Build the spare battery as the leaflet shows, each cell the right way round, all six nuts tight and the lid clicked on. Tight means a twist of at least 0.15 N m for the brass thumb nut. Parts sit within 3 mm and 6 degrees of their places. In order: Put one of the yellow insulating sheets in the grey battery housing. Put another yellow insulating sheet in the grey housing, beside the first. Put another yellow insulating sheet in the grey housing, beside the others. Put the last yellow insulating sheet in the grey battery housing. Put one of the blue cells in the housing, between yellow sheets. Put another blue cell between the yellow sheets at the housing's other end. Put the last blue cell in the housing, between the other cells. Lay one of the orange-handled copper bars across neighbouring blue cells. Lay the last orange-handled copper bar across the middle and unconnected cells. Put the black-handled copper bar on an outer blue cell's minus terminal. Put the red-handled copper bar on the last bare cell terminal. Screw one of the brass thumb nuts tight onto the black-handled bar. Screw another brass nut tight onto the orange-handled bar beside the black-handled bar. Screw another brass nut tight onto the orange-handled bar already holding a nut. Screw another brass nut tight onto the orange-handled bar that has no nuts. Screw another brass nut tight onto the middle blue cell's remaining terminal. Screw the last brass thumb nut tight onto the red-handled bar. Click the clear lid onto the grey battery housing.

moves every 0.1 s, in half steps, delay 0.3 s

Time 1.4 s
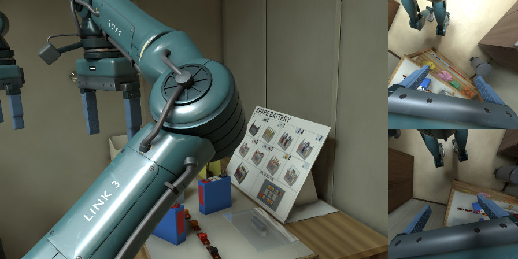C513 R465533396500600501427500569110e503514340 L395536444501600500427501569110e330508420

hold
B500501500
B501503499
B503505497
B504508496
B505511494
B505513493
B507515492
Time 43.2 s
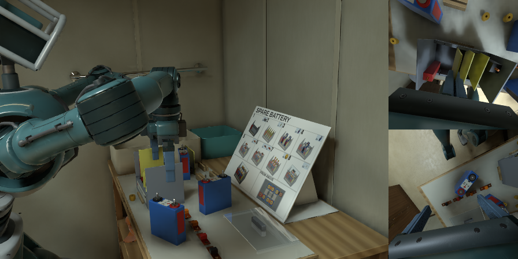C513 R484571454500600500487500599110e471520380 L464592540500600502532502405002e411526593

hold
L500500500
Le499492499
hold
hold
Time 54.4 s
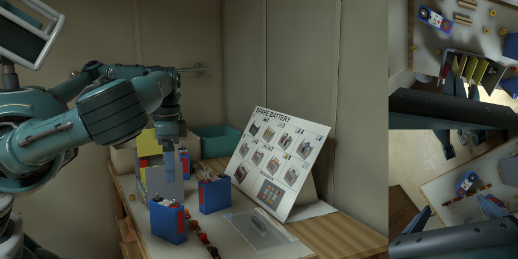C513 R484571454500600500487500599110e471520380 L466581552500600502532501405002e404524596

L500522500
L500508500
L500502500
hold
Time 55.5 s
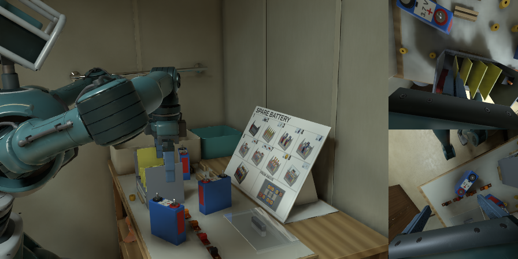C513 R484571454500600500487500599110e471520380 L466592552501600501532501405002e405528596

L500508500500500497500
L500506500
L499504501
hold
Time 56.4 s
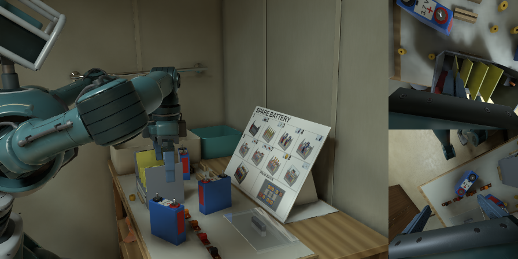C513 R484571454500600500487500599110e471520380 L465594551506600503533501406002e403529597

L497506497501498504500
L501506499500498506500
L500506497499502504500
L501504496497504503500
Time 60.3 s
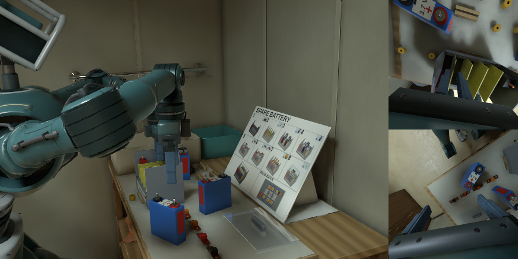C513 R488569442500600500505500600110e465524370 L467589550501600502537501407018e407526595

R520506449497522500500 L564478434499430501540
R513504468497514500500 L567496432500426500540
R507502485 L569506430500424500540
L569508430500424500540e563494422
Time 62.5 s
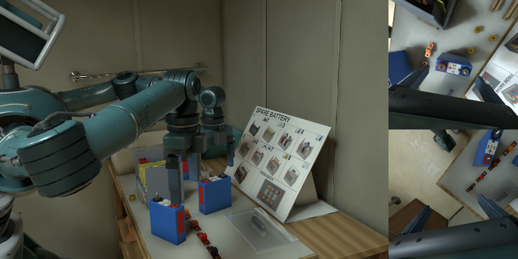C513 R495571425500600500529500596110e457531361 L512589504500600502586499552110e446528540

L499556501
L501550501e503520497
L501540501
L500522500
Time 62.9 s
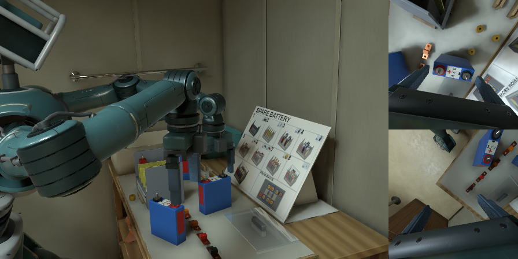C513 R495571425500600500529500596110e457531361 L512597505500600502586499551110e447533540

hold
L500500500
L500500500500498500460
L500500500500498500460
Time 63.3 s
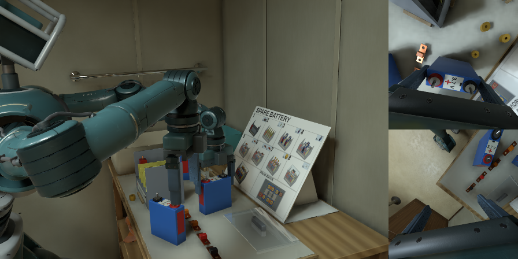C513 R495571425500600500529500596110e457531361 L512604505500600502586499551110e447536540

L500500500500500500460
L500500500500500500460
L500500500500500500490
L500500500500500500490
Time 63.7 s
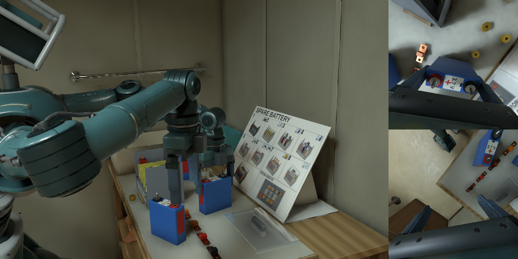C513 R495571425500600500529500596110e457531361 L512604505500600502585499552100e447536540

L500500500500500500490
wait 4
L500480500
L500458500
L503424500499500499500
L500396500
L496384507e487442504
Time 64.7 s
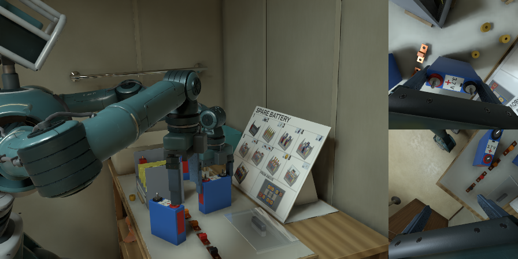C513 R495571425500600500529500596110e457531361 L512601505500600502585499552100e447534540

L484390513500502500500e481438512
L469402525500506500500e471438536
L453414538500508500500e462440559
L436434552500508500500e452444580
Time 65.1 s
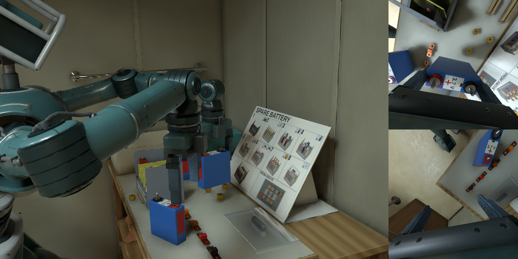C513 R495571425500600500529500596110e457531361 L510578506500600502586499552100e444522542

L424456560500508500500e444454591
L417474564500510500500e438468594
L416486565500510500500e434480590
L414492567501510501500e430488585
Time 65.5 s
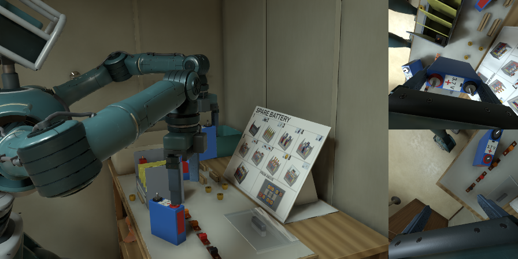C513 R495571425500600500529500596110e457531361 L497565517501600502589498546100e434510558

L413494568500510503500e427494580
L414496567499510501500e423500575
L419506565500510500500e421506568
L429532556501510501500e436518557
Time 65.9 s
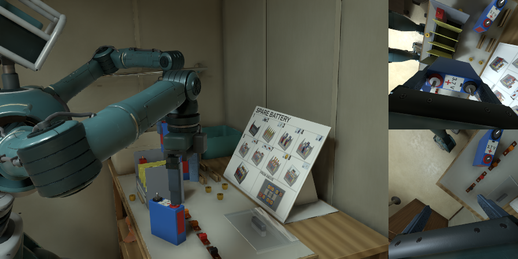C513 R495571425500600500529500596110e457531361 L479563532500600502592499539100e419507577

L446554542e454528545
L469554522500504503500e477526528
L487538510e494516511
L497518500500500500500
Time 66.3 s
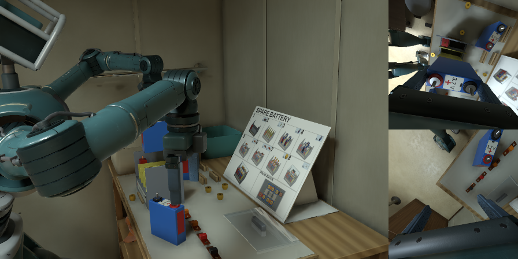C513 R495571425500600500529500596110e457531361 L463570544501600502594499533100e404511590

L499506499
hold
L500496500
L500496500
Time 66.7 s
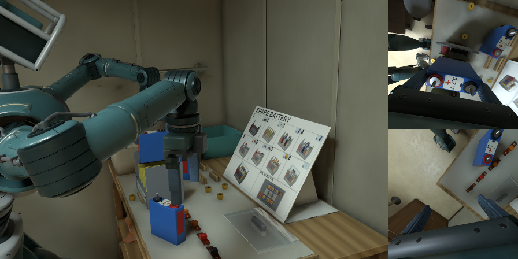C513 R495571425500600500529500596110e457531361 L462576545500600502595499533100e404514592

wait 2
L499500501492500497500
L499506504485500493500
L499506504489500494500
L499504501
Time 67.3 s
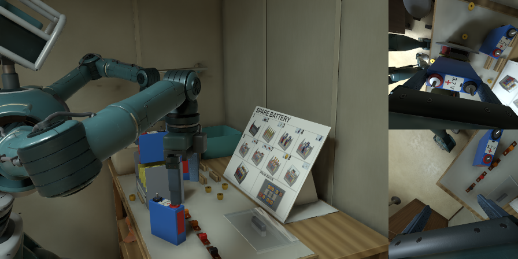C513 R495571425500600500529500596110e457531361 L462577545500600501595499532100e404514592

L499502499
L499502501
L497500506
L497498506
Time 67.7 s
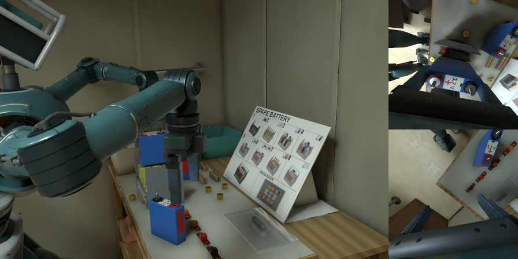C513 R495571425500600500529500596110e457531361 L462579546503600495595499532100e400517595

L497498503
L500500500501500501500
L501504496507500504500
L503504492511500503500
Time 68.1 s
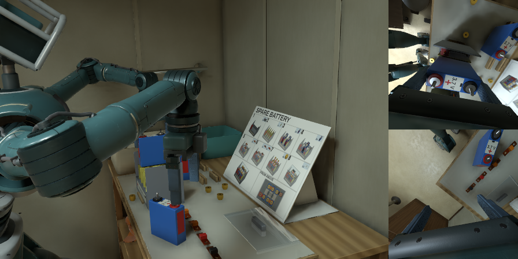C513 R495571425500600500529500596110e457531361 L461580547503600494595499533100e400518596

L502502493
L500496497503500500500
hold
hold
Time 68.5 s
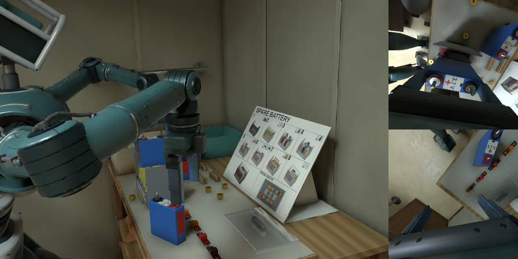C513 R495571425500600500529500596110e457531361 L462582546501600500595499533100e403517594

L500510497501500501500
L500524497503500503500
L500534497503500503500e516506493
L500532497501500504500e514506495
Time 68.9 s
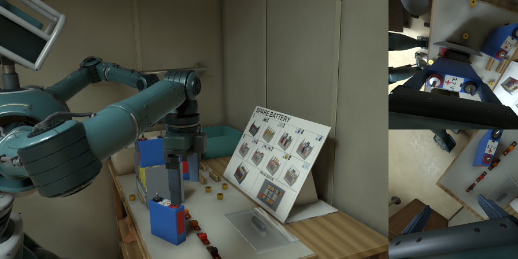C513 R495571425500600500529500596110e457531361 L462583546501600501594499533100e404517593

L499524499500500506500e511508497
L500516500497500506500e508510500
L500510500e506508500
L501504501e501500499
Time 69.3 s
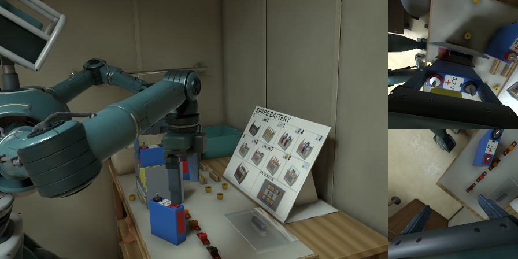C513 R495571425500600500529500596110e457531361 L462591545497600502594502533100e407519592

R499500499 L504500501
L507496502
L504498501501500499500
L500500500501500496500
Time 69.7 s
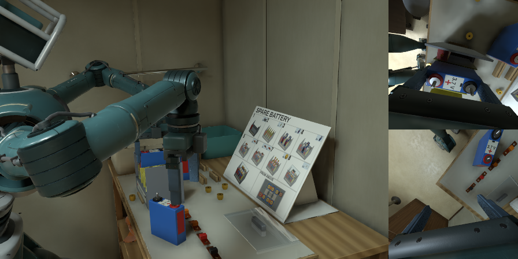C513 R495571425500600500529500596110e457531361 L463593546496600501594503533100e408520592

L497504500502500493500
L494502497502500493500
L496498499501500496500
hold
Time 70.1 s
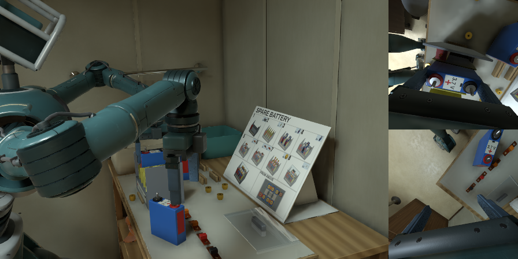C513 R495571425500600500529500596110e457531361 L462594546498600501595501533100e408521593

L500496500
hold
L499498499
L499506499
